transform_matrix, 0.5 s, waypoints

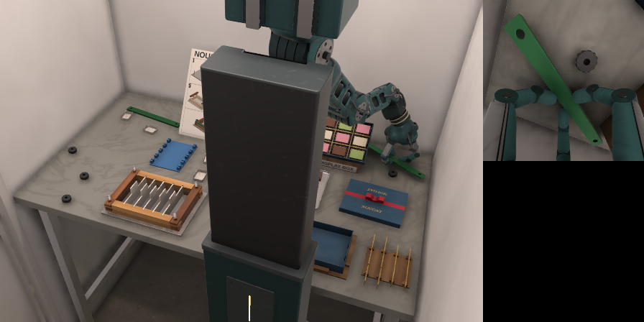R 544 -214 11, 0 0 -100, -4 100 0, 27, tips 0 -21 135, 21 12 136, -17 10 135. Base. Camera -785 -247 1012, 71 31 -63, 40 -92 0
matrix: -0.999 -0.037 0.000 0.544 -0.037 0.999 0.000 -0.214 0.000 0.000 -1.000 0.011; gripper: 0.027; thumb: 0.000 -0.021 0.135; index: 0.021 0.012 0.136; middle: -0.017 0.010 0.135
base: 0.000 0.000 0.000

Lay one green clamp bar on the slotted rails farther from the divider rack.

matrix: -0.999 -0.038 -0.001 0.546 -0.038 0.999 -0.001 -0.214 0.001 -0.001 -1.000 0.085; gripper: 0.012; thumb: 0.000 -0.018 0.133; index: 0.013 0.007 0.132; middle: -0.012 0.007 0.132
